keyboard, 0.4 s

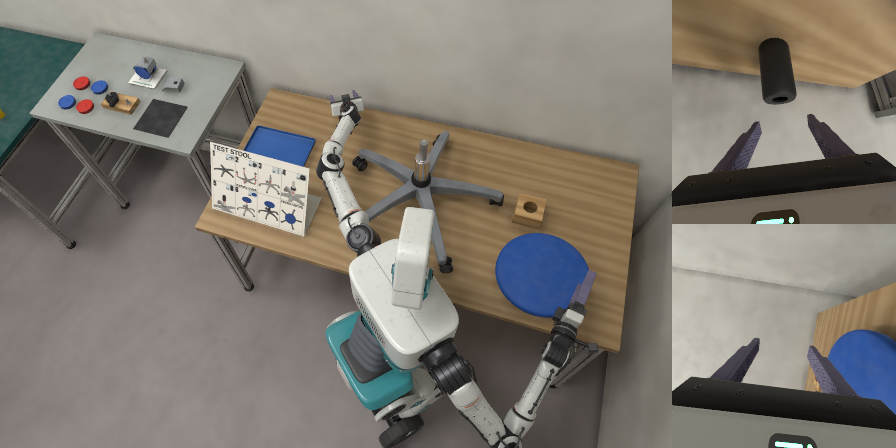R 629 1538 636, 52 0 85, 0 100 0, 90. L -122 1653 1574, -15 47 87, -98 0 -17, 86. Base. Camera 1806, -8 87 50, 100 9 0

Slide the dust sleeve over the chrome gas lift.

L> d1 f37 w5
